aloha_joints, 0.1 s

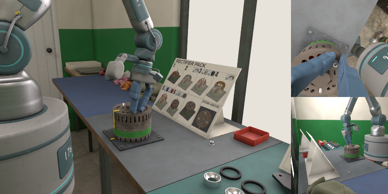R joints -25 30 125 -3 40 -95, 371 147 132, -22 -14 -97, -82 -52 26, 12. Torso joints 255. Camera 328 -631 399, 10 96 -27, 99 -11 0
[-0.432, 0.516, 2.181, -0.056, 0.699, -1.657, 0.13, 0.255]

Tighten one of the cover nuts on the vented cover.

[-0.412, 0.516, 2.182, 0.001, 0.701, -1.560, 0.10, 0.255]
